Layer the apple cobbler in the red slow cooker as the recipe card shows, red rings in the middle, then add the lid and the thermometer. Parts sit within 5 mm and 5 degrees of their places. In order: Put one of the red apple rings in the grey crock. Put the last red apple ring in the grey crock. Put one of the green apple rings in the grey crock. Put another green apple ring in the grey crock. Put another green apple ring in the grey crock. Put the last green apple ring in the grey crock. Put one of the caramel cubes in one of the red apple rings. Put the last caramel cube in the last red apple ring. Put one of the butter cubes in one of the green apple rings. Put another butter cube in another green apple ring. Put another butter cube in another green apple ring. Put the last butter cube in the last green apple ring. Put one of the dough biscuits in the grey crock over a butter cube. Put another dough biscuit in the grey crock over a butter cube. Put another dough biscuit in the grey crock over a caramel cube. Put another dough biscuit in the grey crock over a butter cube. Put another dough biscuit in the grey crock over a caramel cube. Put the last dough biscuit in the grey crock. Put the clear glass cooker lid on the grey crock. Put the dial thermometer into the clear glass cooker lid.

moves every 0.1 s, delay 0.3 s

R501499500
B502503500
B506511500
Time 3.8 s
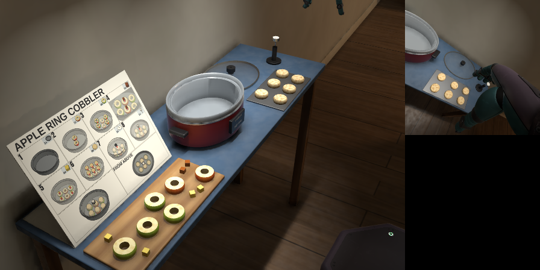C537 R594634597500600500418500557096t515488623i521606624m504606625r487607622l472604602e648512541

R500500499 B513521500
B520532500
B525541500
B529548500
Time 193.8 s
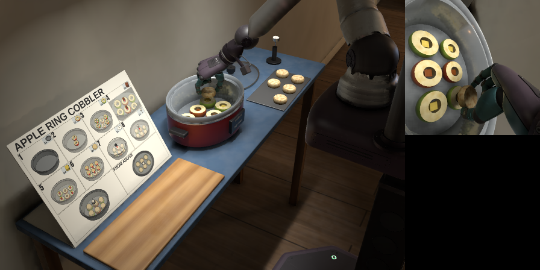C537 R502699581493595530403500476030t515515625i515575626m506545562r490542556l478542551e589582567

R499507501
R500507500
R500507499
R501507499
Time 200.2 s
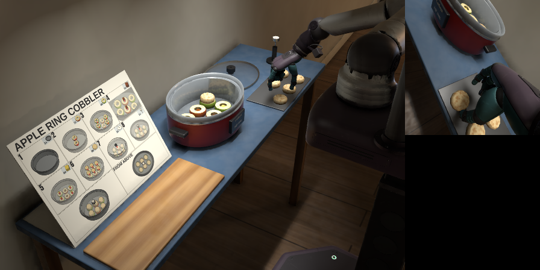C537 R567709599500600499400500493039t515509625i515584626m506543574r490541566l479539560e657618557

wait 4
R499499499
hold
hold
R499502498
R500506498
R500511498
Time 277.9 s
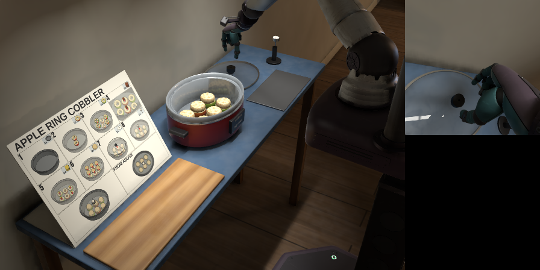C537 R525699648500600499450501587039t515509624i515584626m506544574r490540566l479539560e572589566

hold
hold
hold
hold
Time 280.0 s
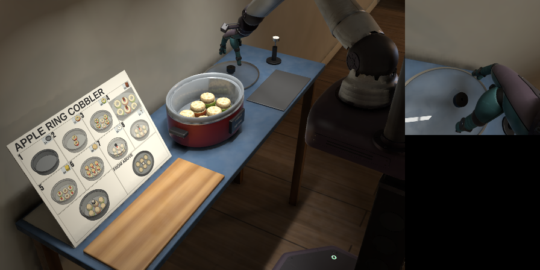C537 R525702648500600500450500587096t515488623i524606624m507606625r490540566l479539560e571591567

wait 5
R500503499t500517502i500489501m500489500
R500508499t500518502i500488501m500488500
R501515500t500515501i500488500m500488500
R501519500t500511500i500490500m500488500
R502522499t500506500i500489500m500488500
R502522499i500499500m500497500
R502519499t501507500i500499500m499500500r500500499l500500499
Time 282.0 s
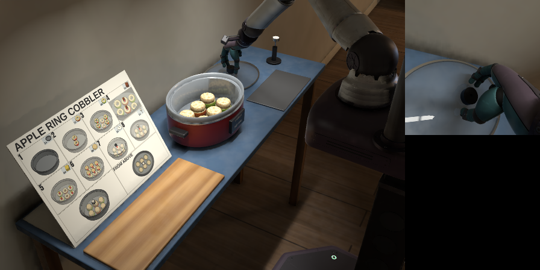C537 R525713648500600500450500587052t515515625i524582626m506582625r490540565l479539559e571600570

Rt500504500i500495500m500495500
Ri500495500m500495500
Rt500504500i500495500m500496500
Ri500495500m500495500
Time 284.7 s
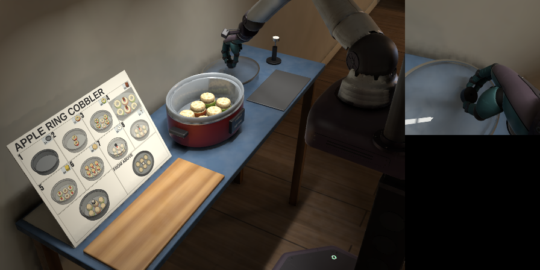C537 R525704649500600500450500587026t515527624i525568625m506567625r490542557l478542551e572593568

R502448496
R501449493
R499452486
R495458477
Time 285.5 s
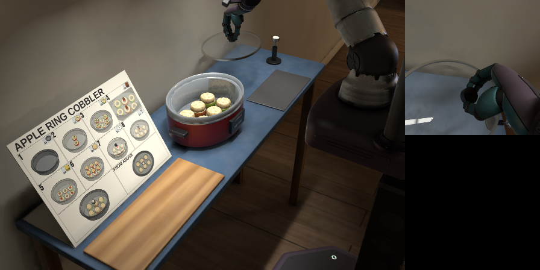C537 R524675643500600500450500587026t515527624i524568626m506567625r490542556l478542551e574572555

R486488454
R485491455
R485493454
R485494454
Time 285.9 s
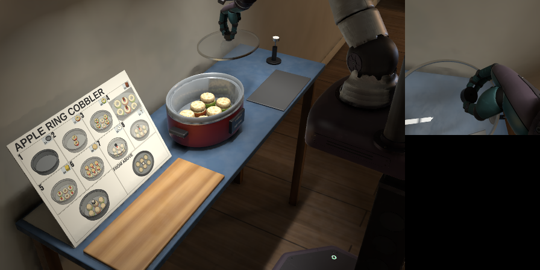C537 R521670629500600500450500587026t515527624i524568626m506567625r490542556l478542551e571563545

R486494453
R488493453
R488494453
R487495452
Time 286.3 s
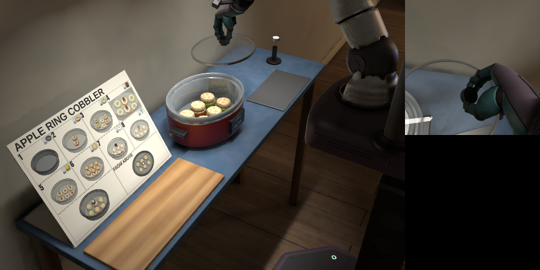C537 R516668615500600500450500587026t515527624i524568626m506567625r490542556l478542551e566558535

R486496452
R487496452
R488497452
R488497453
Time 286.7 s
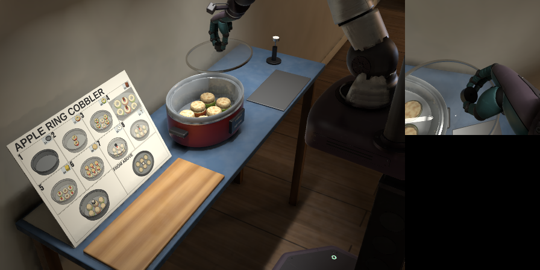C537 R511667600500600500450500587026t515527624i524568626m506567625r490542556l478542551e562554524

R487497453
R486497453
R486498454
R486501454
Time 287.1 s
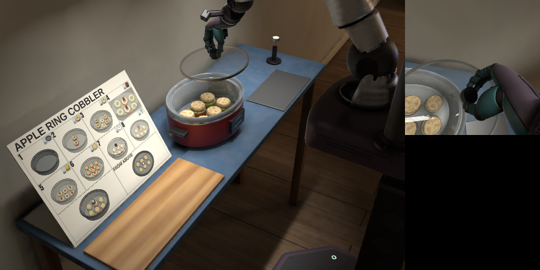C537 R507667585500600500450500587026t515527624i524568626m506567625r490542556l478542551e557552511

R486505456
R487511460
R491520471
R495528484
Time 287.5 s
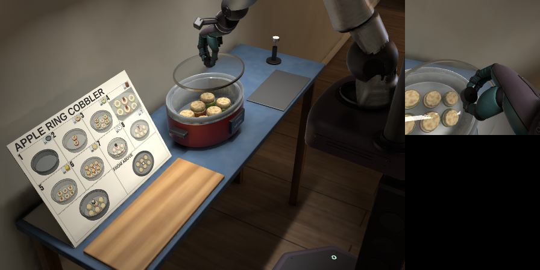C537 R502668571500600500450500587026t515527624i524568626m506567625r490542556l478542551e553552498

R499530494
R502526499
R503516499
hold
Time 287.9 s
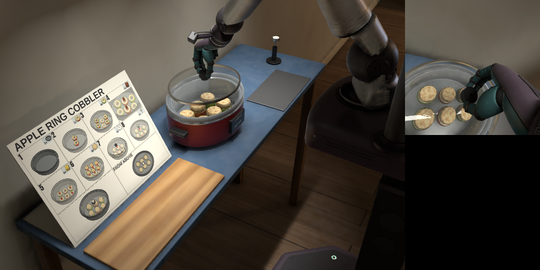C537 R499675564500600500450500587026t515527624i524568626m506567625r490542556l478542551e547556494

R502502499
hold
hold
R501498501
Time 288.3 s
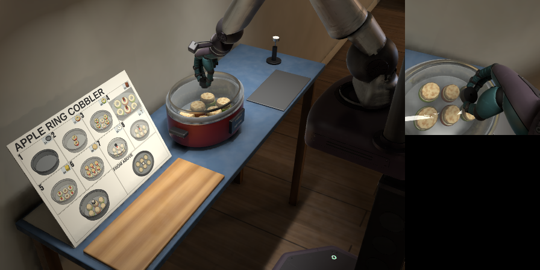C537 R500680564500600500450500587026t515527624i524568626m506567625r490542556l478542551e544558495

hold
Rt504526491m500489495r500501500
R502498501
R502498502
hold
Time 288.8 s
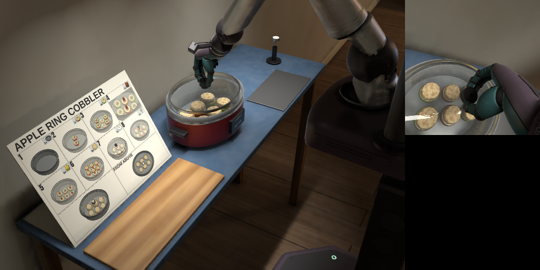C537 R500680564500600500450500587026t515527624i524568626m506567625r490542556l478542551e544558495

hold
hold
hold
R502499500
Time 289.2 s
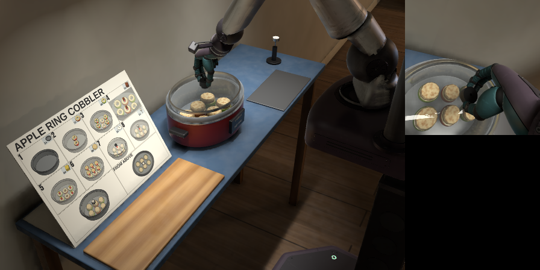C537 R500680564500600500450500587026t516527624i524568625m506567625r490543556l478542551e544558496

R501501501
R501503501500499500500
R501504501
R501505500
R501506500
R501506500
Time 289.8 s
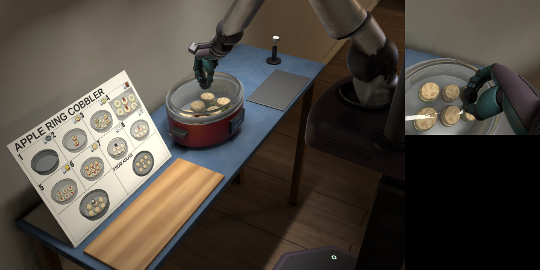C537 R500681564500600500450500586026t516527624i524568625m506567625r490543556l478542551e544559497

R501506501
R501505501
R502503501
R502502500
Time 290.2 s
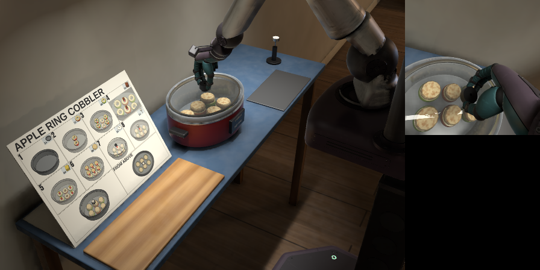C537 R499684564500600500449500586026t516527624i524568625m506567625r490543556l478542551e542560498

R501502500t502527491i497483495m500490496
R501503500
R501498500
hold
hold
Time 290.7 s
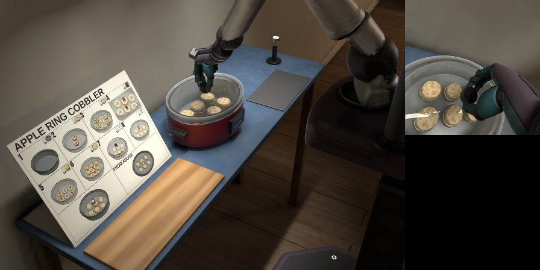C537 R499685564500600500449500586026t515526624i523568625m506567624r490543556l478542551e541561498

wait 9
R502499500
R502500501
R502501501
hold
R502502501
R501498500
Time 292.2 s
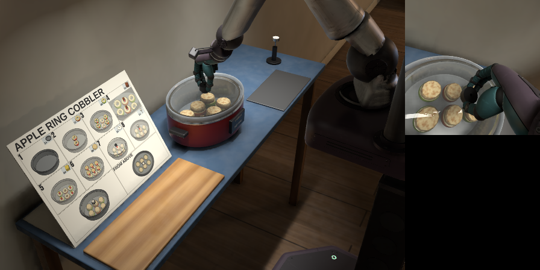C537 R499685564500600500449500586026t515526624i523568625m506567624r490543556l478542551e541561498

Rt501527491
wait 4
R502500501t501523493i499486496m501492497
Rt500510498i499494499m500496499
Rt500499500i500501500m500501500
Rt500498500i499503500m499503500
Rt500496500i500505500m500505500
Rt500489499i500511499m500512500r500499502l500499501
R501499500t500490500i500508500m501508501r500498506l501498505
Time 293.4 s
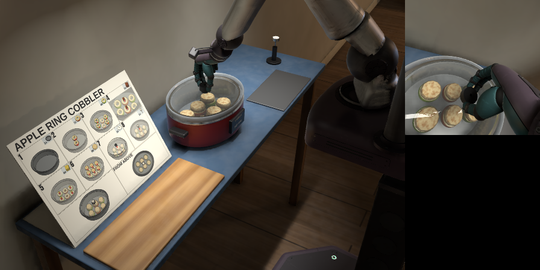C537 R499684565500600500449500586029t515524625i523569626m505568625r490543556l478542551e541561498

Rt500494500i500504500r500499505l500499504
Rt500499500l500499503
Rt500501500r500500502l500500502
Rr500500502
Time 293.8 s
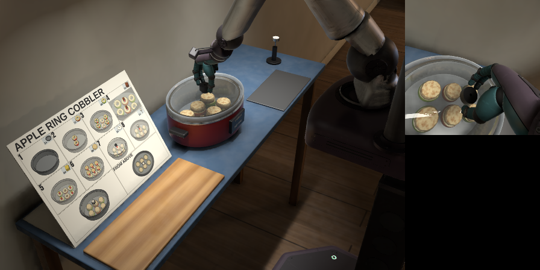C537 R500685565500600500449500586049t515515624i523579625m506578625r490541560l479540554e541561498

Rr500500502l500500502
Rr500500502
Rl500500502
hold
Rr500499502
R501492501l501499501
R502481502
R504467506m500501500
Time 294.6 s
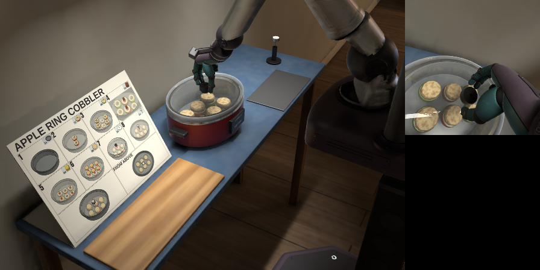C537 R499684565500600500449500586048t515515624i523578625m506578626r490541565l478540559e541561498

R508458512
R517462525
R525474538
R532487549500501500500
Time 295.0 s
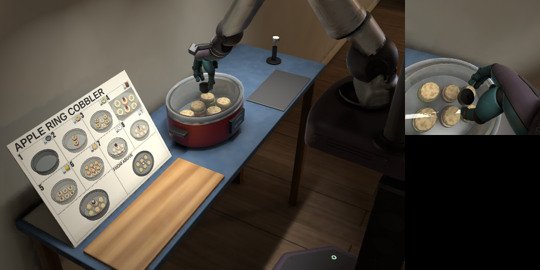C537 R500679565500600500449500586048t515515624i523578625m506578626r490540566l479539560e547556497

R534495554
R535498555500502500500
R536499554
R537498553
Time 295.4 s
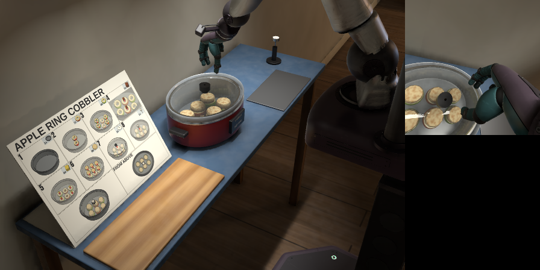C537 R507671577500600500450500586049t515515624i523578625m506579626r490540566l479539560e556552508

R538498551500502501500
R537498552
R537499552
R534499553500502500500
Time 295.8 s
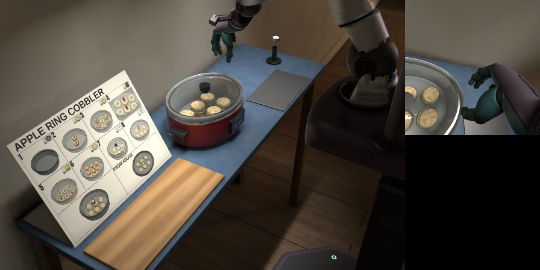C537 R518671594501600500451501587049t515515624i523578625m506579626r490540566l479539560e565552523

R533499553
R532499554
R533501554501502500500
R534501554
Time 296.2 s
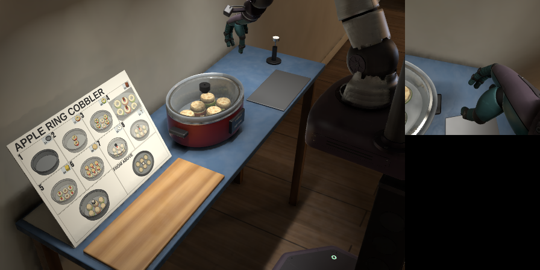C537 R528670610500600499453501588049t515515624i523578625m506579626r490540566l479539560e575555536

R533502553
R532502552500502501500
R532503551
R532503552
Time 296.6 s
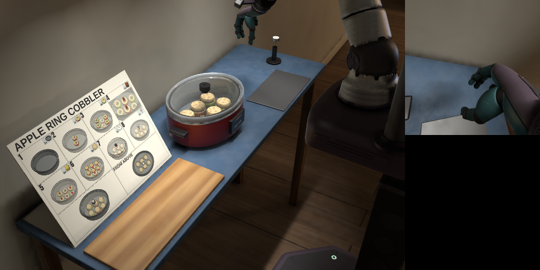C537 R538671627500600500454500589049t515515624i523578625m506579626r490540566l479539560e584560547

R532503553501502500500
R532502553
R533501553
R533501552
